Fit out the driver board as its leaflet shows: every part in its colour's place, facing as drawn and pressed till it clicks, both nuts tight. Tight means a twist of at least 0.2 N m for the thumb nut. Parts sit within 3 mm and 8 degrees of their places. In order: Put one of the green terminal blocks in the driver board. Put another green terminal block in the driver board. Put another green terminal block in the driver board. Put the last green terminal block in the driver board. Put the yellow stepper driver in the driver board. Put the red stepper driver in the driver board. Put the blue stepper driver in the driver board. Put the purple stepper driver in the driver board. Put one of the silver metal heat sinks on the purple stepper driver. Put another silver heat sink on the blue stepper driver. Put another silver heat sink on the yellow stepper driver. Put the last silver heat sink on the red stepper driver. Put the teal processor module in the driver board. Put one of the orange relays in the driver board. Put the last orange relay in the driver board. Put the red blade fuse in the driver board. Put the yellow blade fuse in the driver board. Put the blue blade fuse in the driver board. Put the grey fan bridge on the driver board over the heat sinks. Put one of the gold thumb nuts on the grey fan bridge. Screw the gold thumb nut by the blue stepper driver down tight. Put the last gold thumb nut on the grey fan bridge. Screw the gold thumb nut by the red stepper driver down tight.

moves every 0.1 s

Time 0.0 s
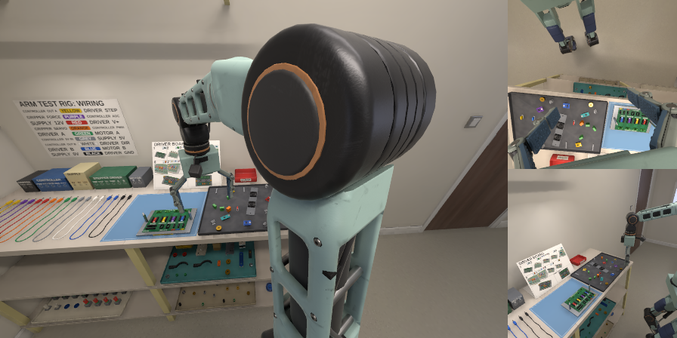C531 R463591352500600500410500457138e511507280

hold
R500498500
R500491500e500491500
R500483500e500482500
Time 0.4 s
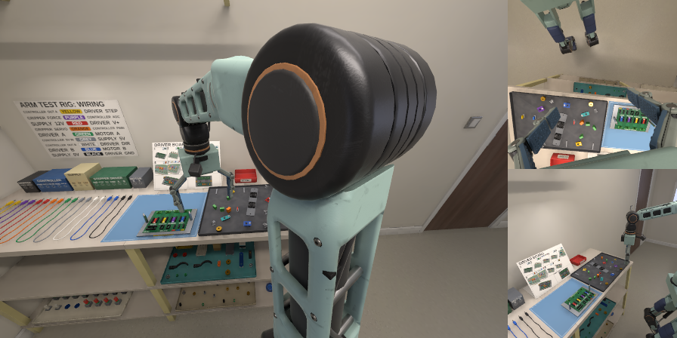C531 R463591352500600500410500457138e511509280

R500477500e500478500
R500473500e500479499
R500477500e500480499
R500480500e500480500
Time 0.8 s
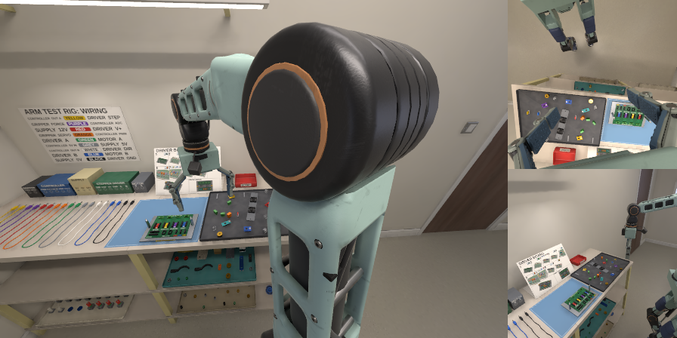C531 R463590352500600500410500456138e511508279

R500481500e500480501
R500480500e500480500
R500483500e500480501
R500490500e500483501
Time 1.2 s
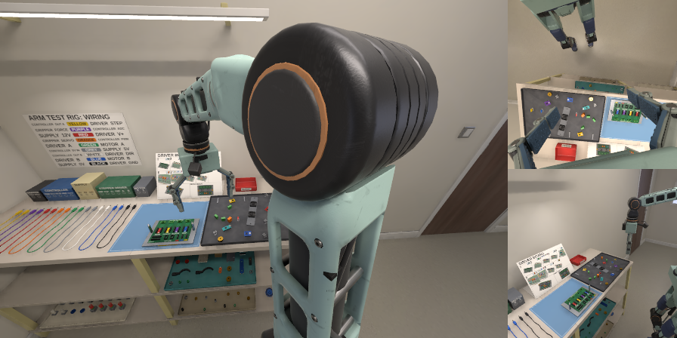C531 R463590352500600500410500457138e512508279

hold
hold
hold
hold
hold
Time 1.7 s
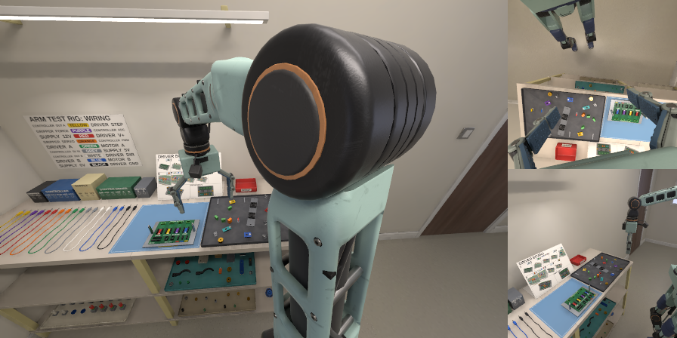C531 R463592352500600500410500457138e511507280

B504500495
B515500482
B529500466
B541500451
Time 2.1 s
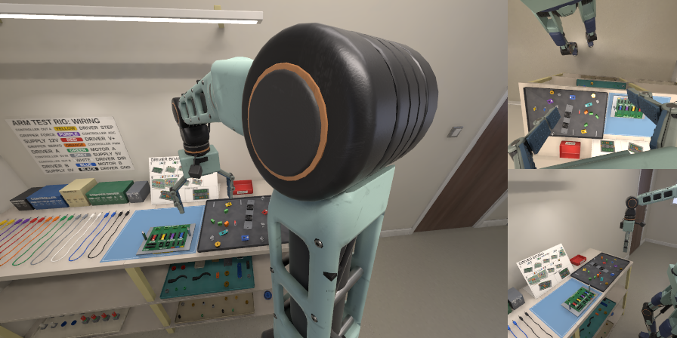C530 R463591352500600500410500457138e511507280

B550500440
B555499434
B555499434
B551499438
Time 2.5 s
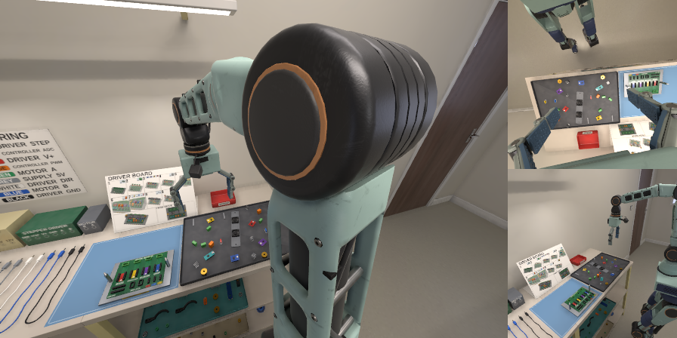C531 R463592352500600500410500457138e512507279

B544499447
B532499461
B519500477
hold
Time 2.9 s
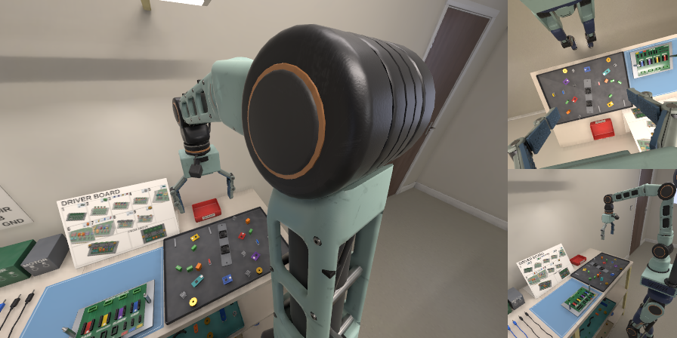C531 R463592352500600499410500457138e512508279

hold
hold
hold
hold
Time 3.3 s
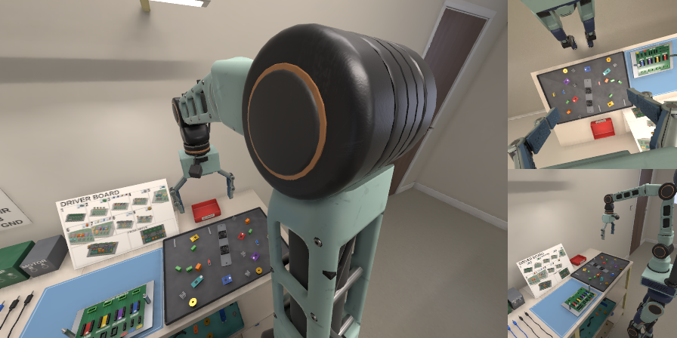C531 R463591352500600500410500457138e511507280

hold
hold
R504509506500497500493
R509519513500494500480
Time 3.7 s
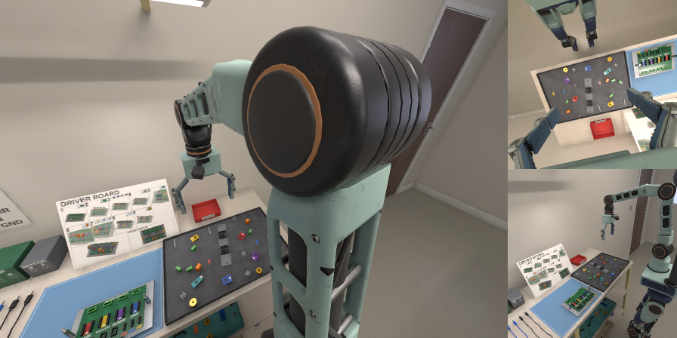C531 R464594353500600500411500454136e511508280

R514529521500492500500
R517536526500490500471
R519541528500488500500
R519542529501487500483
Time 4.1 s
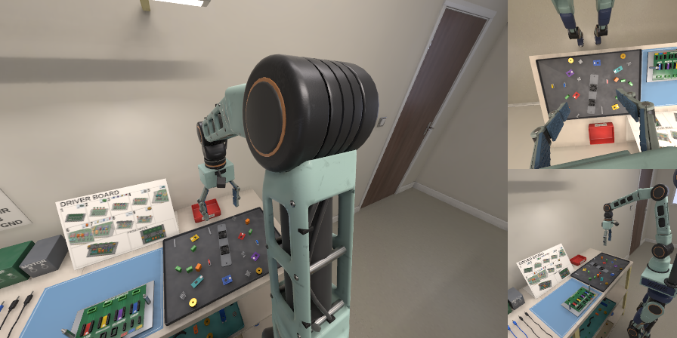C531 R472610364500600499420500440102e510510290

R519541528501487500500
R520541528501488500479
R520541529501488500500
R519541529501488500478
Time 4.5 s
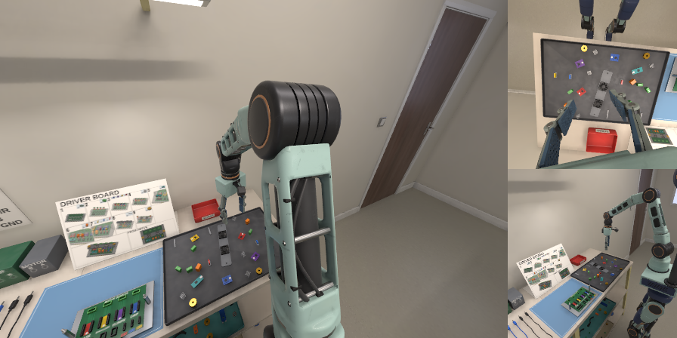C531 R480628377500600499433500426075e511515305

R518541528501488500500
R519541529501487501478
R519540529501487501500
R520541529501488500479
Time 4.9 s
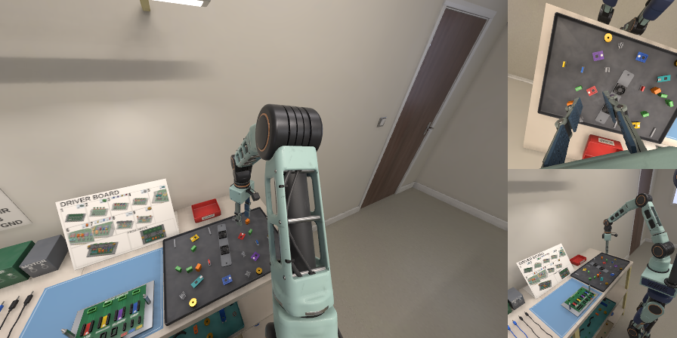C531 R489647389500600499448499414048e513524321

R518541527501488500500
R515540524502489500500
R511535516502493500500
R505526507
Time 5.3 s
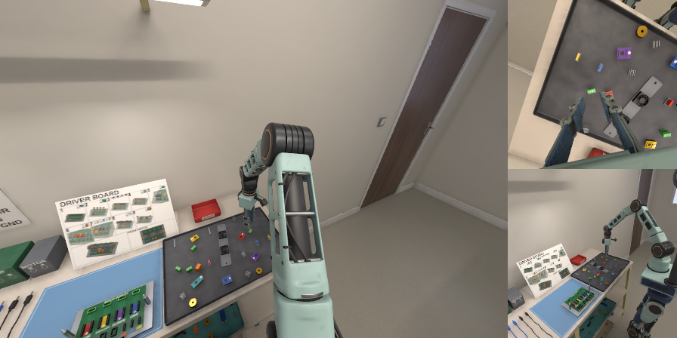C531 R495663397500600500460500408036e516535333

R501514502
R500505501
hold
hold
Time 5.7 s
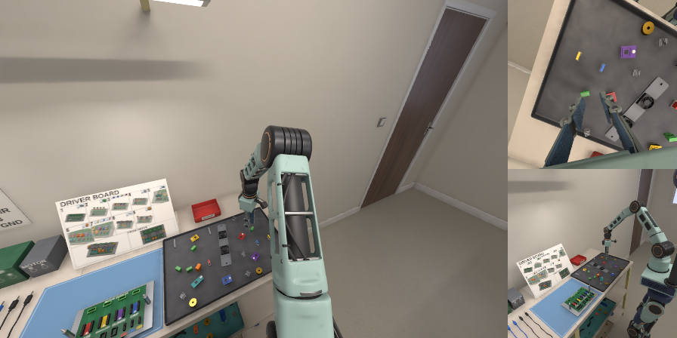C531 R495666398500600501460500408036e516537335

hold
hold
hold
R500488500
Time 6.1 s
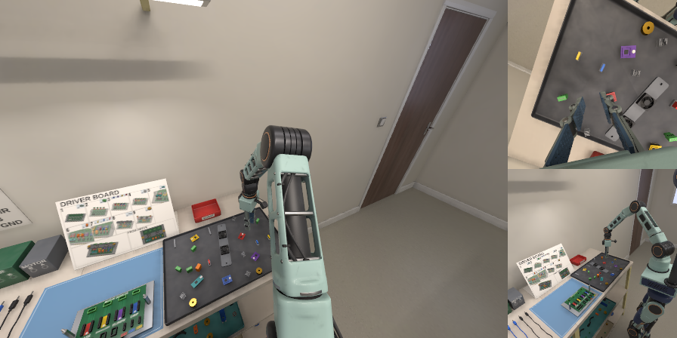C531 R495665398500600501460500408036e515537335

R500478499500500500517
R500480499
R500488500499500500537
R500494501
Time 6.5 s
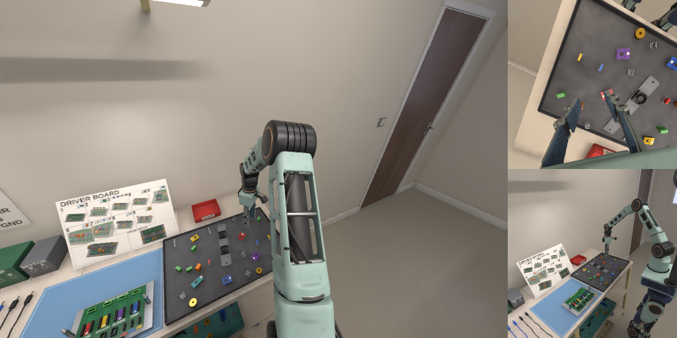C531 R495657398500600500460500408060e516533332

R500495500500500500538
R500495499
R500496500500500500518
R500497500
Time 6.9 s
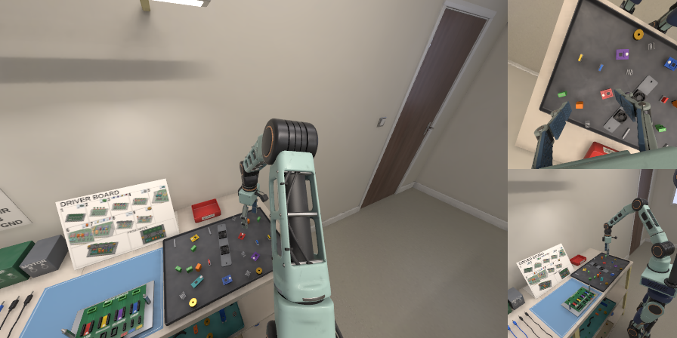C531 R495656398500600500460500408099e516532331

hold
hold
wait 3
R500499500
hold
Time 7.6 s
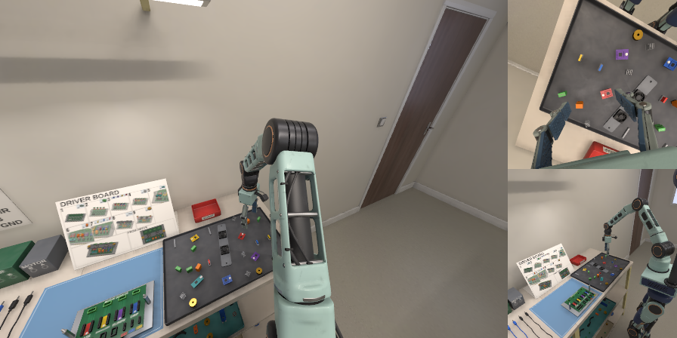C531 R495655398500600500460500408099e516532330

hold
hold
R504506508500500500489
R509511516500500500469
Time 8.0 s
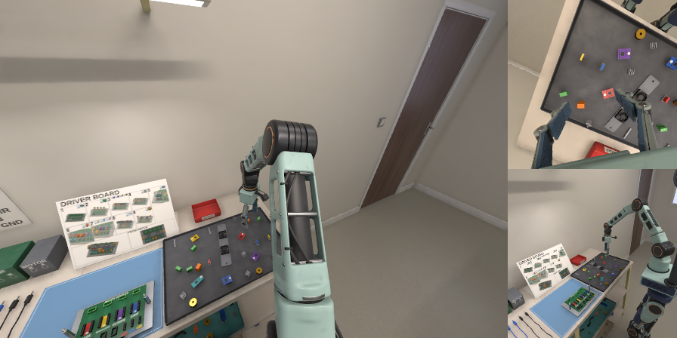C531 R496657400500600500460500408094e516533332

R514517524
R516520529500500500460
R518522531500500500471
R518521531501500500477
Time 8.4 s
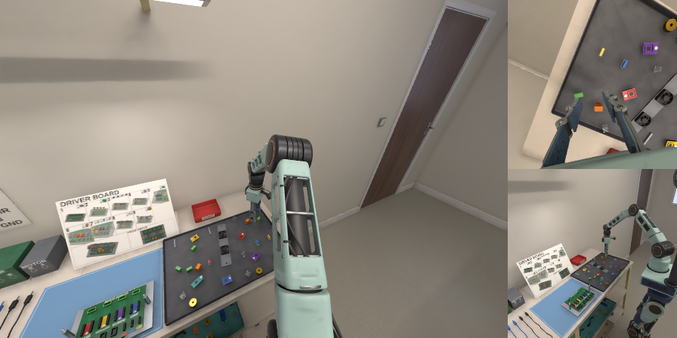C531 R503665412500600499460499408042e519544341

R514516524
R508510516
R504505508
R502502503
